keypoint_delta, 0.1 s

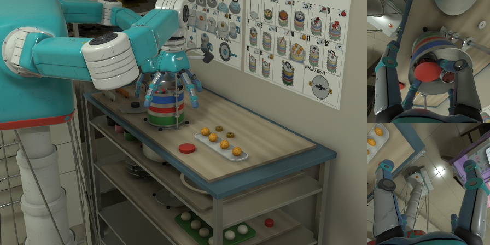R -34 461 1247, 0 100 0, -78 0 -63, 126, tips 0 -83 117, 83 0 117, 0 83 117, -83 0 117. L -102 608 1726, 17 98 5, -25 0 97, 49, tips 0 31 123, 75 0 122, 0 -31 123, -76 0 121. Base. Camera 750, -1 39 92, 100 2 0

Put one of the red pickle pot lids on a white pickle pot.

Ri500500500m500500500r500500500 L500499500503500486496500514t500499500i500500500m500503499r500500500 B500500500
